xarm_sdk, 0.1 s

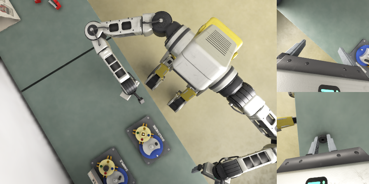R 335 -146 16, 0 0 -100, 98 18 0, 27. L 391 406 124, 42 13 -90, 29 -96 0, 110. Base. Camera 416 -24 1115, -10 -8 -99, -69 72 1
right.set_servo_cartesian([334.6, -146.3, 15.9, -179.9, -0.2, 100.1])
right.set_gripper_position(205)
left.set_servo_cartesian([391.2, 406.4, 123.7, -179.9, -26.4, 17.0])
left.set_gripper_position(850)
base.move(0.0, 0.0, 0.0)

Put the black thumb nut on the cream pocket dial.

right.set_servo_cartesian([335.3, -145.7, 21.4, -179.9, -0.2, 100.3])
right.set_gripper_position(129)
left.set_servo_cartesian([390.9, 406.4, 123.9, -179.9, -26.4, 17.0])
